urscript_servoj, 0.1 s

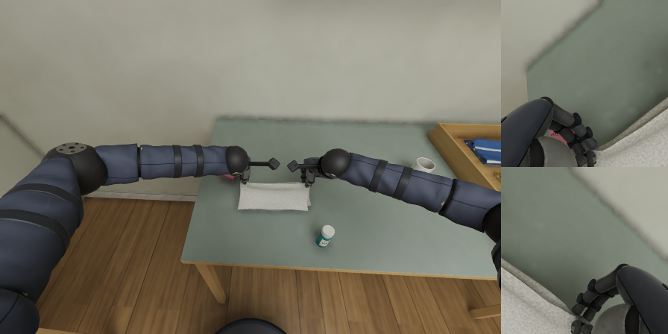R joints 62 45 -84 98 38 -61 63, 575 -196 87, -6 0 -100, 100 2 -6, 3, tips 16 40 123, 24 58 125, 6 59 124, -10 43 56, -22 42 51. L joints 76 18 -103 86 42 -63 82, 585 21 86, -6 0 -100, -100 5 6, 0, tips 16 -43 123, 24 -57 125, 5 -55 124, -10 -43 56, -22 -42 51. Torso joints 809. Base. Head 0 49. Camera 129 0 678, 66 0 -75, 0 -100 0
servoj([1.0744, 0.7898, -1.4588, 1.7095, 0.6633, -1.0602, 1.1019]) # right
rq_move(246) # right
set_thumb([0.016, 0.040, 0.123]) # right
set_index([0.024, 0.058, 0.125]) # right
set_middle([0.006, 0.059, 0.124]) # right
set_ring([-0.010, 0.043, 0.056]) # right
set_little([-0.022, 0.042, 0.051]) # right
servoj([1.3227, 0.3224, -1.7935, 1.4946, 0.7381, -1.0998, 1.4241]) # left
rq_move(255) # left
set_thumb([0.016, -0.043, 0.123]) # left
set_index([0.024, -0.057, 0.125]) # left
set_middle([0.005, -0.055, 0.124]) # left
set_ring([-0.010, -0.043, 0.056]) # left
set_little([-0.022, -0.042, 0.051]) # left
set_torso([0.809])
set_base([0.000, 0.000, 0.0000])
set_head([-0.0006, 0.8500])

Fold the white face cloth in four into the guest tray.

servoj([1.0763, 0.7516, -1.4591, 1.6191, 0.7075, -1.0325, 1.0495]) # right
rq_move(255) # right
set_thumb([0.018, 0.061, 0.114]) # right
set_index([0.022, 0.048, 0.121]) # right
set_middle([0.006, 0.049, 0.120]) # right
set_little([-0.021, 0.041, 0.052]) # right
servoj([1.3067, 0.2924, -1.7861, 1.3984, 0.7832, -1.0587, 1.3596]) # left
set_thumb([0.018, -0.063, 0.114]) # left
set_index([0.021, -0.046, 0.121]) # left
set_middle([0.006, -0.045, 0.119]) # left
set_ring([-0.011, -0.043, 0.055]) # left
